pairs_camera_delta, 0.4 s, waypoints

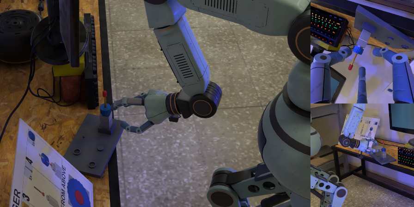R -90 22 1444, -88 13 46, -30 61 -74, 53, tips 0 -35 146, 30 17 146, -30 17 146. Camera 1102, 2 -74 -67

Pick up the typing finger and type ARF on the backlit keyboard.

position x=-8 y=+16 z=+19 rotation rx=+5.0 ry=-7.0 rz=+5.6 grip=+1 thumb thumb_x=+0 thumb_y=+0 thumb_z=+0 index index_x=+0 index_y=+0 index_z=+0 middle middle_x=+0 middle_y=+0 middle_z=+0
